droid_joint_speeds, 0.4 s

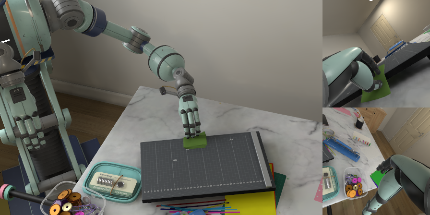R joints 108 20 -87 107 -108 92 -93, 513 10 1048, 0 0 -100, 100 0 0, 96, tips 15 -12 123, 21 106 124, 4 106 125, -13 107 122. L joints -19 44 22 101 107 -29 -61, 506 466 801, 64 -19 -74, -71 23 -67, 15, tips 15 -33 124, 21 -62 125, 4 -64 125, -13 -58 121. Torso joints 320. Camera 1459 49 1891, -69 24 -68, 39 92 -8

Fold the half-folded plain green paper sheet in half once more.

[0.00, 0.01, 0.00, 0.01, 0.00, 0.00, 0.00, 0.00, 0.000, 0.000, 0.000, 0.000, 0.000, 0.000, 0.000, 0.000, 0.000, 0.000, 0.000, 0.000, -0.22, 0.87, -0.36, 0.16, -0.55, 0.35, 1.24, 0.82, 0.000, 0.000, 0.000, 0.000, 0.000, 0.000, 0.000, 0.000, 0.000, 0.000, 0.000, 0.000, 0.002]
